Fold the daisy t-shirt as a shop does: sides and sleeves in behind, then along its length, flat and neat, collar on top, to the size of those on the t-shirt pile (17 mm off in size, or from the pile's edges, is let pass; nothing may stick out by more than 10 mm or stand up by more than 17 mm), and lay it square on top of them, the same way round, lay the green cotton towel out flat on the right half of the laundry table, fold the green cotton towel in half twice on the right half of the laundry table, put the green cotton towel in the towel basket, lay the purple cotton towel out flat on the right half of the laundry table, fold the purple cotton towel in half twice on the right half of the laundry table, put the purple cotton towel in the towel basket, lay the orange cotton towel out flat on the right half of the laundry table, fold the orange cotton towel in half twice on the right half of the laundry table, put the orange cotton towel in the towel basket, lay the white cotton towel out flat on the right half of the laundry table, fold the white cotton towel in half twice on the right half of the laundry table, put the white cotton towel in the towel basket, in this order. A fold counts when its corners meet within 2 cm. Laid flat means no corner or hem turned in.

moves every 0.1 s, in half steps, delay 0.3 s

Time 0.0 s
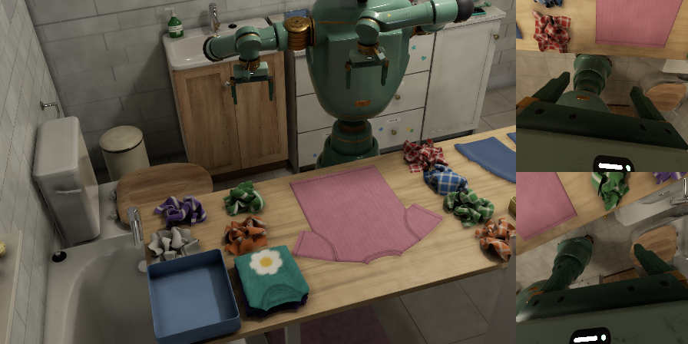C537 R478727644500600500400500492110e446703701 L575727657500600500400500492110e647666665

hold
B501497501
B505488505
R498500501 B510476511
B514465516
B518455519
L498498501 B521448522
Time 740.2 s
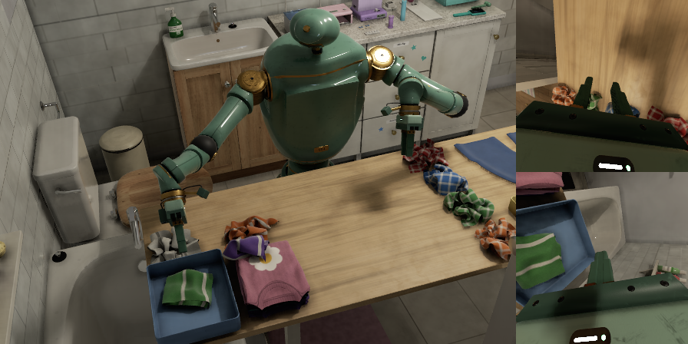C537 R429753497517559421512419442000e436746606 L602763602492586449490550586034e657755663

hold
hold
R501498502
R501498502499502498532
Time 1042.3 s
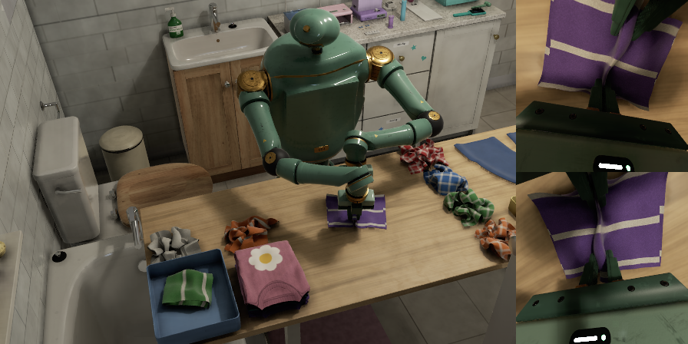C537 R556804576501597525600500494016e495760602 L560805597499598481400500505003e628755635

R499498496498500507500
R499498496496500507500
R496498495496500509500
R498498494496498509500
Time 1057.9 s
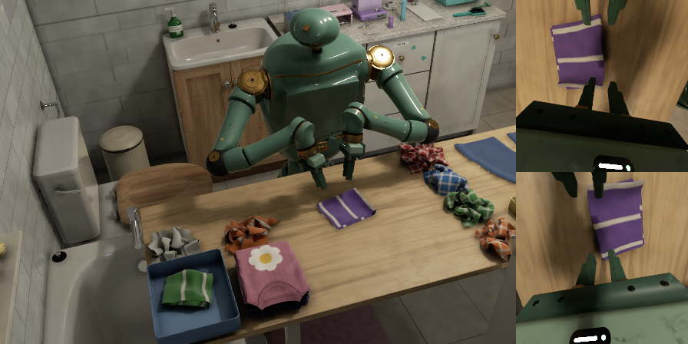C537 R533789601530593480541469414023e448761606 L555790612487595470484528595024e627767642

L506498498501492504494
L511496495504484507500
L514496490507476509500e510502507
L517498485507470510500e510504507
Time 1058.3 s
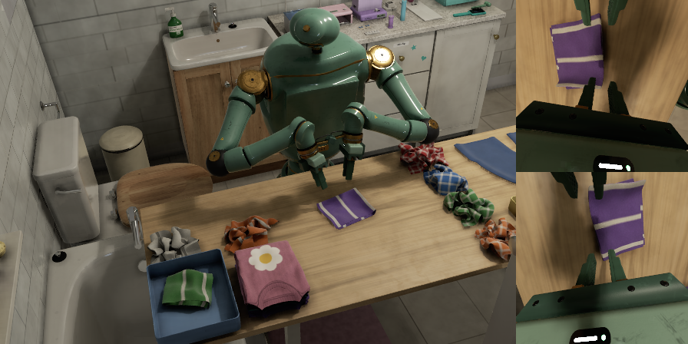C537 R533789601530594481541469414023e448761606 L555790612487595470483527595020e627767641

L518498484508468512500
L520498484508466512500
R500498500 L518496484508466512500
L518496483508468512500
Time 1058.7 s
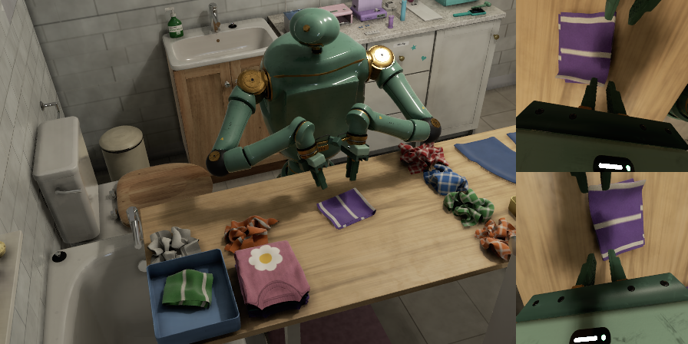C537 R533790601530594481541469414023e448761606 L558790609486595472464521591018e629767643

L516496483508468512500
L516498483508468512500e508504508
L515500486508468512500
L515500486508468512500
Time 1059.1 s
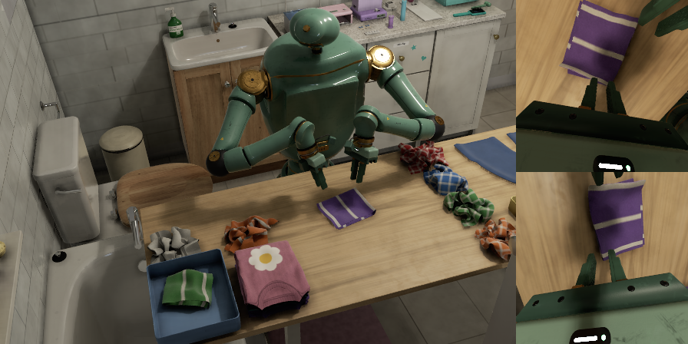C537 R533789601530594481541469414023e448761606 L562789605483595474441511580018e633766644

L515500486508468512500
L514498484507466510500
L512500484508466512500
L512500484508468512500e504504505
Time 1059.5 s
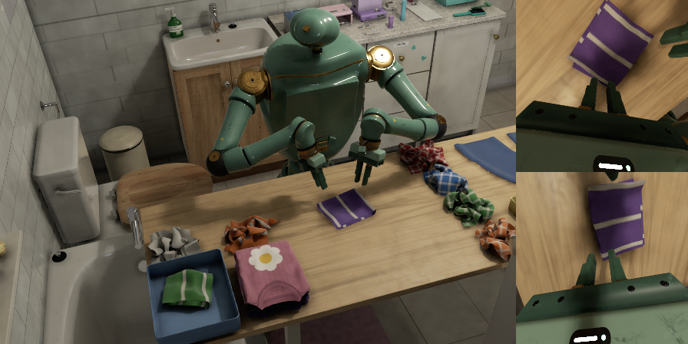C537 R533789601530594481541469414023e448761606 L566789602480595476423500564018e635766646

L512502484510468512500e502506506
L510502485510468512500
L510504485510468512500
L511508487510468512500
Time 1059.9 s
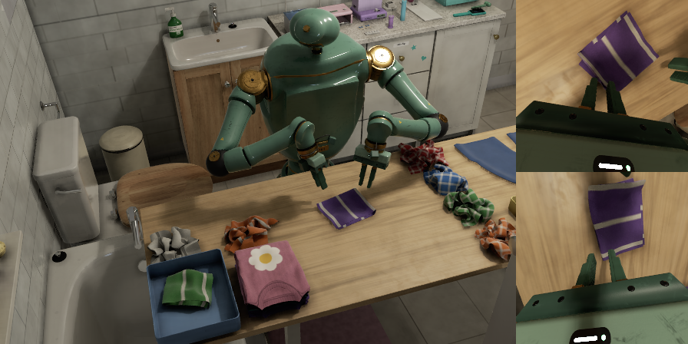C537 R533789601530594481541469414023e448761606 L568789598478595477410490542018e636766647

L510510485510468512500
L510510483510468512500
L512510482509468510500
L514512484509468510500
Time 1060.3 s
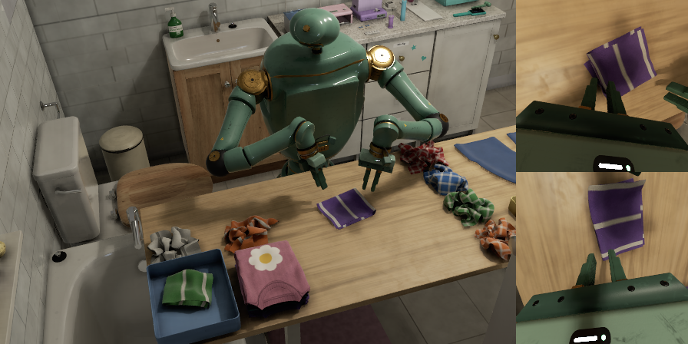C537 R533789601530594481541469414023e448761606 L571791595475594478404479518018e637766647

L512512484508468512500e498514509
L511512487508468512500
L509512487510466512500
L508512485510468512500
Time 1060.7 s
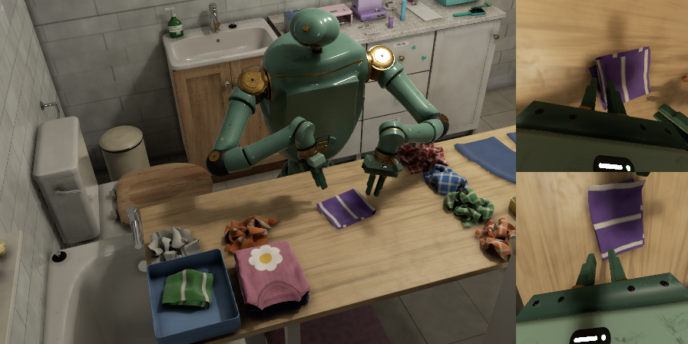C537 R533789601530594481541469414023e448761606 L573793591473594479405471493018e638767648

L505512488507476509500
L504508493505484505500
L501502498503490503500
L500500500
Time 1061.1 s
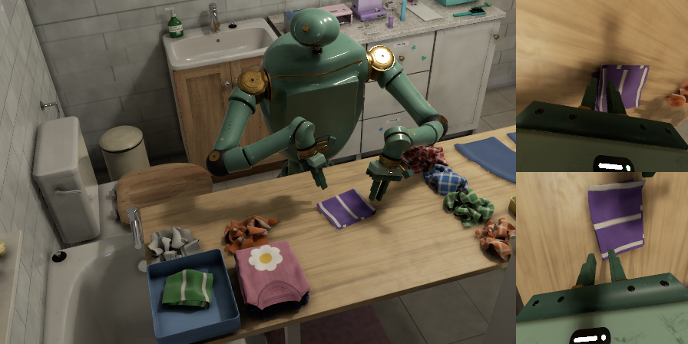C537 R533789601530594481541469414023e448761606 L575796587469593479412464469018e637769650

hold
hold
hold
L498504501
L496510499
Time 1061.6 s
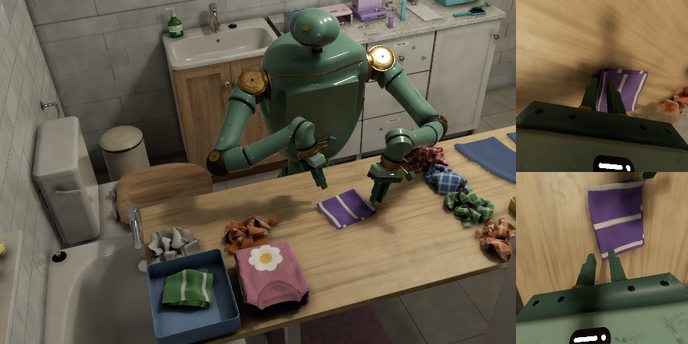C537 R533789601530594481541469414023e448761606 L575797587469593479415463463018e637769650

L493518498
L491520496
L491522496
L491520496
L493516498
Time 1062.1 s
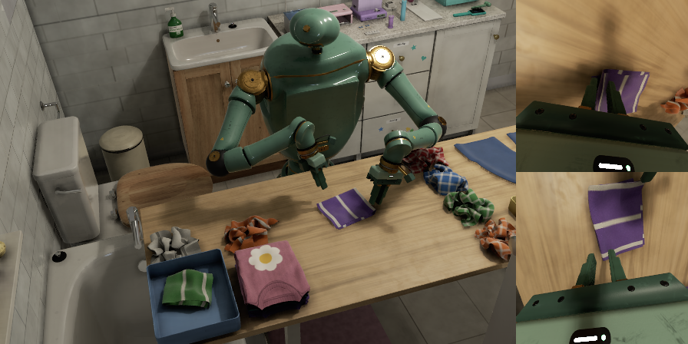C537 R533789601530594481541469414023e448761606 L575799586469593479415463463018e636771650

L496512499498502501500
hold
L498500501500500500500
hold
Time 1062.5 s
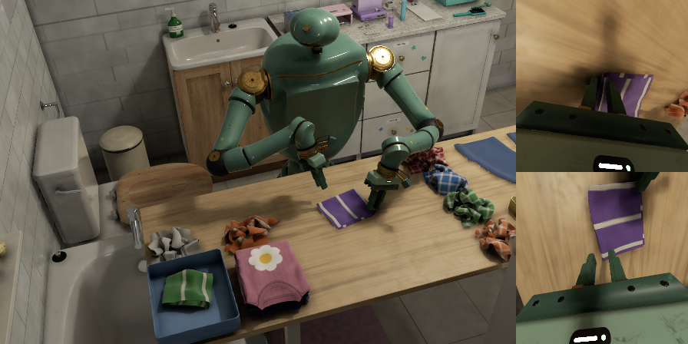C537 R533789601530594481541469414023e448761606 L573804585469593479415463463018e634773651

hold
hold
L500500500500500500497
L500498500
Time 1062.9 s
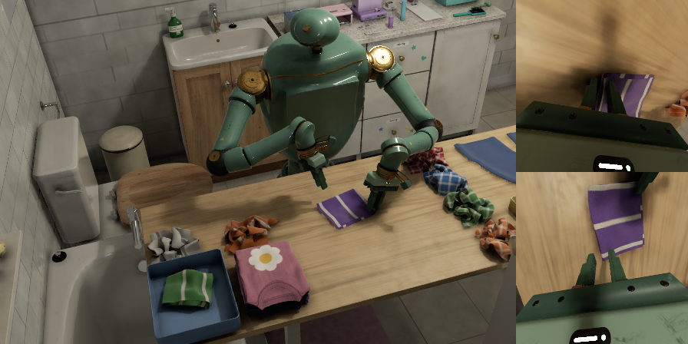C537 R533789601530594481541469414023e448761606 L572805585469592479415463464018e634773651

hold
L500498500500500500497
hold
L500498500500500500497
hold
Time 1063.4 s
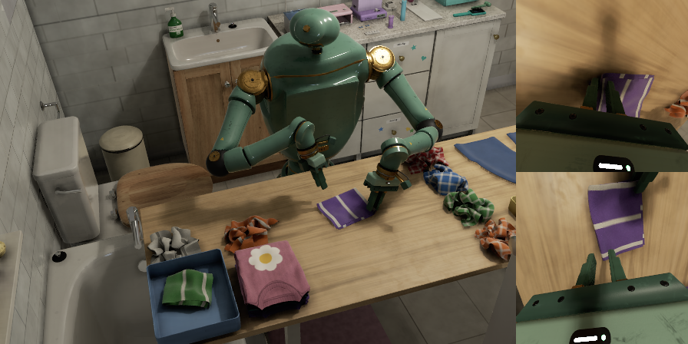C537 R533789601530594481541469414023e448761606 L572805585469593479414463464015e634773651

L500500500500500500497
hold
L501500502
hold
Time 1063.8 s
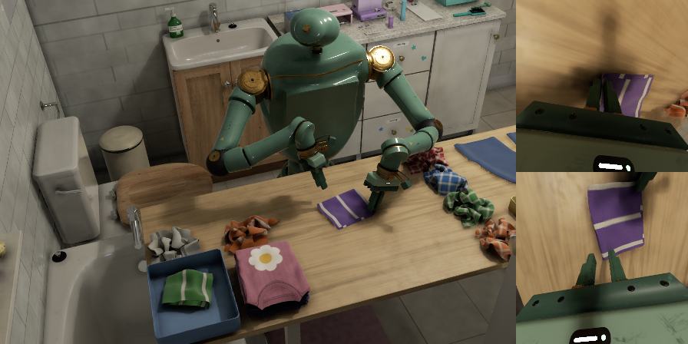C537 R533789601530594481541469414023e448761606 L573804585469593479414463464008e634773650

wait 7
L501496502497500503500
L502496506494498508500
L503496510493498510500e507518525
L503496510493498512500
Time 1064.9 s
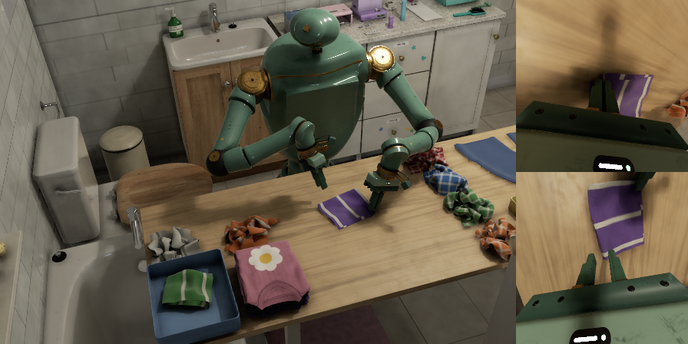C537 R533789601530594481541469414023e448761606 L573805585468592479415463464003e634773651

L501496510493498512500
L501498512493498510500
L503500512493498510500
L503502512493498510500
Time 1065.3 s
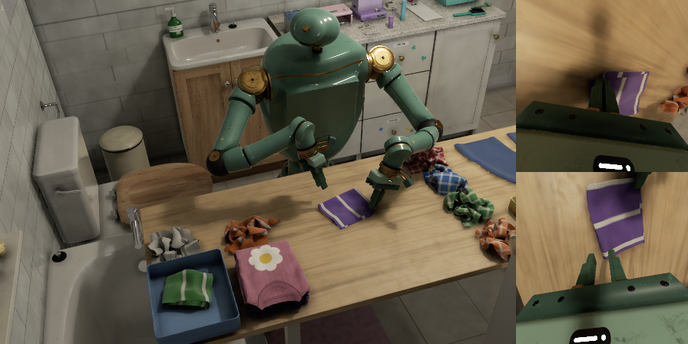C537 R533789601530594481541469414023e448761606 L573804587461588473419454465003e636777657

L503502510492498508500
L501500510492500508500
L501500510496500507500
L500500508497500505500
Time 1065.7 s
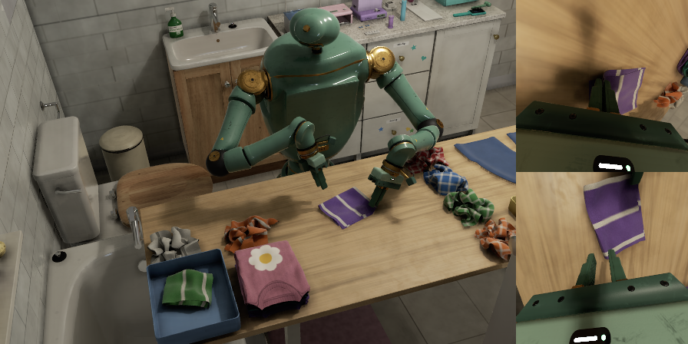C537 R533789601530594481541469414023e448761606 L574804589456584469422447466003e638780662

hold
hold
hold
L501498502500500500513
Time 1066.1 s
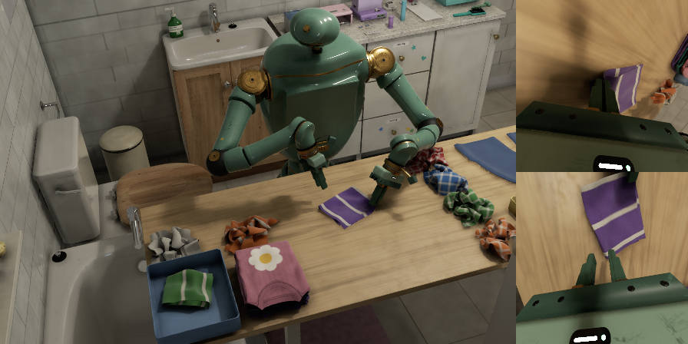C537 R533789601530594481541469414023e448761606 L574804590452581465425442468003e639782666

L504496505
L506494507
L508492506
L512490507501498498500
L515488510504496493500
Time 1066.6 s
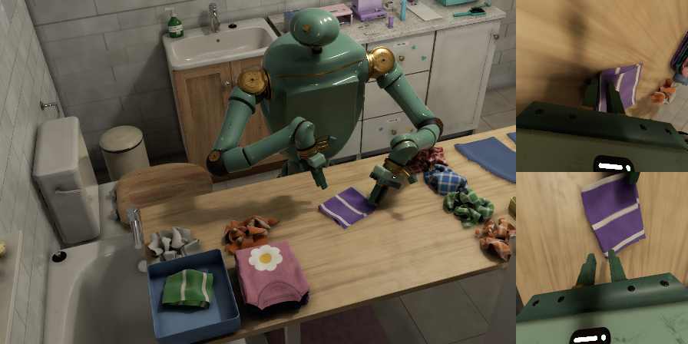C537 R533789601530594481541469414023e448761606 L574804591452580465425441468016e640782667

L513484511506496490500
L510480507508496485500
L506470498510494483500
L503462489508492485500
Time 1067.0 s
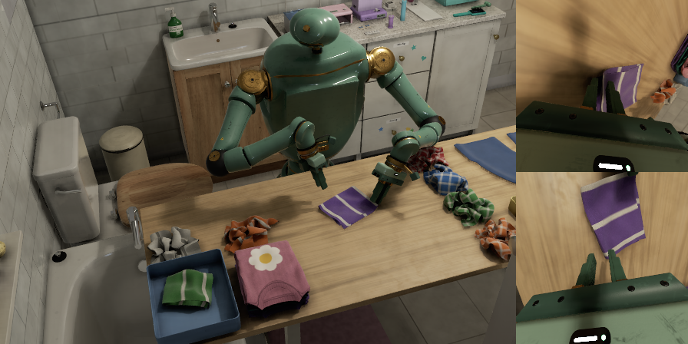C537 R533789601530594481541469414023e448761606 L577802592454582466425444466016e642780667

L501466487507494488500
L499476490504496493500
L500486494
hold
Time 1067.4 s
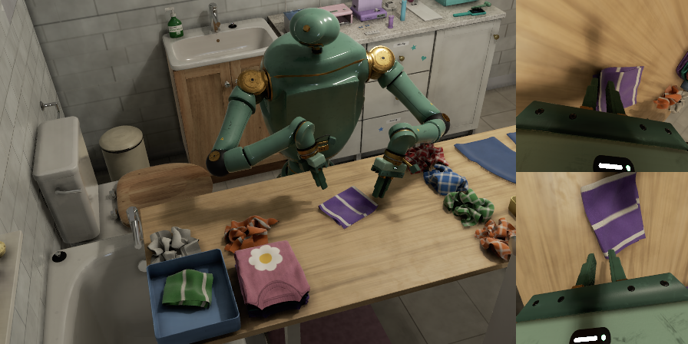C537 R533789601530594481541469414023e448761606 L578796592465588469421454460016e643773660

hold
hold
R500496492499494502540e504504499 L500498506501500498540
R501496481498484507540 L499496511501500498540
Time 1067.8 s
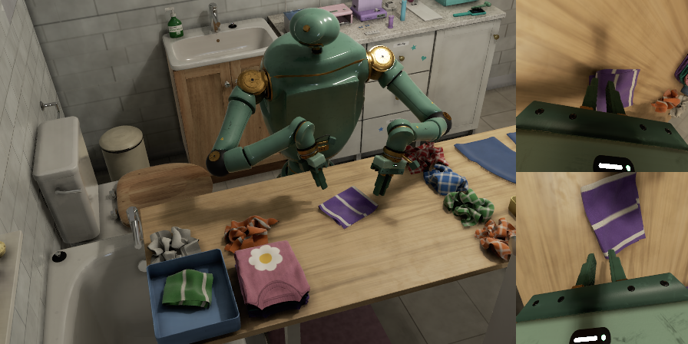C537 R533789601530594481541469414023e448761606 L578793590468590470420458458016e643770656

R501496473499474511540 L498494515503500497540
R503496466499470511537 L497494519503498495531
R504494463497468513500 L497494519502498493500e499496498
R505496465497466513500 L495494520502498493500
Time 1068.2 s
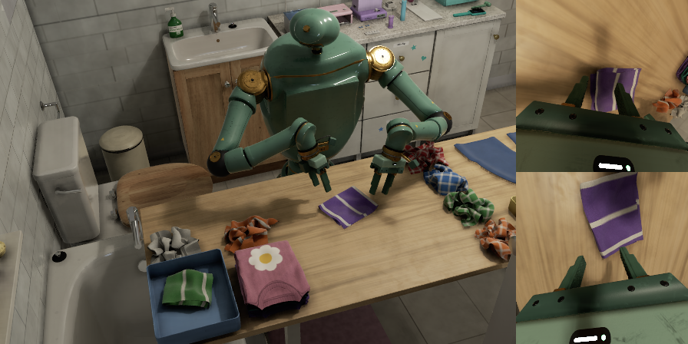C537 R533789598528594482549470418072e449761605 L578793592469590470419459457058e643769655

R505498467497466513500 L495494520503500495500
R504500470497466513500 L496494522503500495500
R506500471496466514500 L496494522503498495500
R506500471496468514500 L494494522503498495500
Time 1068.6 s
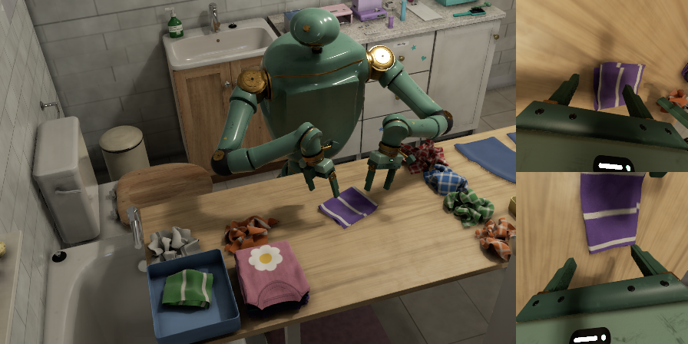C537 R534788591522597488570475433099e452759603 L577791596474592472418463455080e643768655

R508498469497468511500 L492496523503498495500
R510498468497466511500e533500493 L491498521502498493500
R516500467498466509500e536506494 L488500522504498493500
R522502469498466507500e540506495 L484500525504498493500
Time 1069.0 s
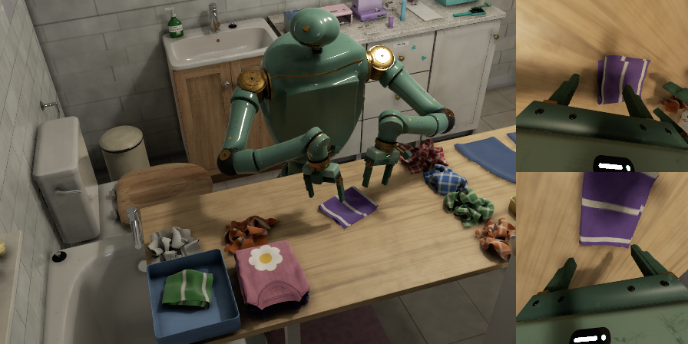C537 R535789584515598491586482453099e458757601 L577790600478594473418467454080e644765654

R531502469498464507500e546504495 L480498526504498491500
R539500468499464504500 L478496527504496491500
R543502469499466504500 L475498528504496491500
R546504471497466505500 L470498527504498491500
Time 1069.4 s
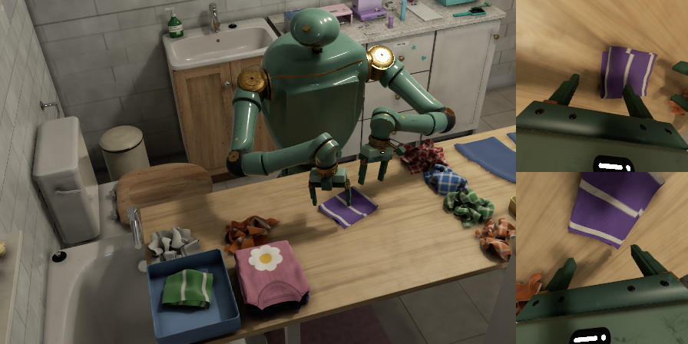C537 R539789577511599493597488477099e465757599 L574791605484595475417473452080e644763651

R545504475497464505500 L469498523504498493500
R545504481499464504500 L468500519504498493500
R541506491497466505500 L468500513504496491500
R539508499497466505500 L466500505504496491500e459480464
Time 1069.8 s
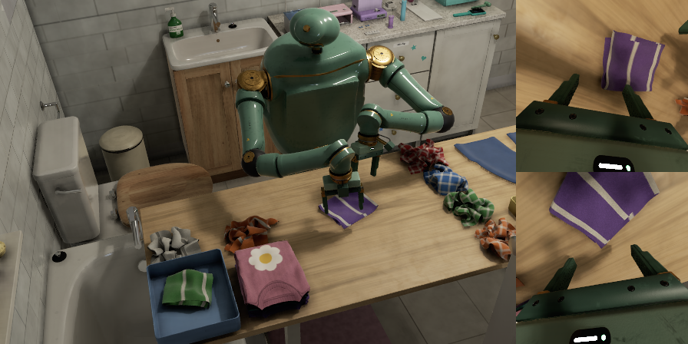C537 R548790570508600496600492504099e478757598 L568790611491597477416480449080e640758645

R540512508497466505500 L448508498507496490500e438484457
R543518513497468505500 L431518490509496487500e416488451
R539522514497472505500 L423526486509496487500e409494457
R532520516499476502500 L428528487507498490500e416492467
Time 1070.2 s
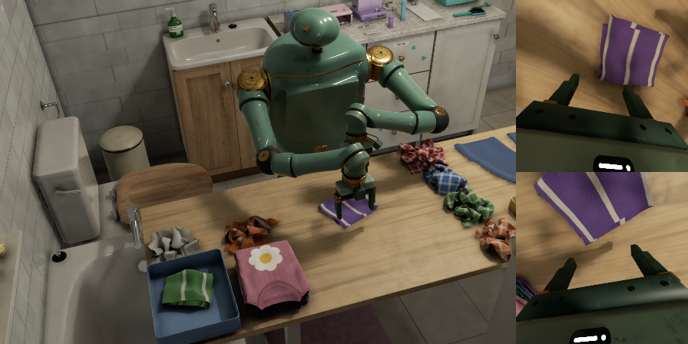C537 R557792568505600498595496530099e490757599 L561791613498598479416487447080e633753638

R523514514499482502500 L442522487505498495500e435482475
R513508511498488501500 L460514490501498498500
R508504506 L479508493
R503500503 L493502498500500500500
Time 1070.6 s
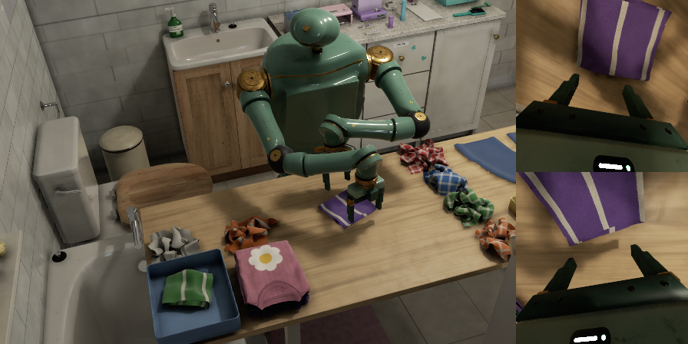C537 R565796571502600498587499549099e499758602 L546796610508599486417499444080e614751629

hold
hold
hold
R499510504 L500508500
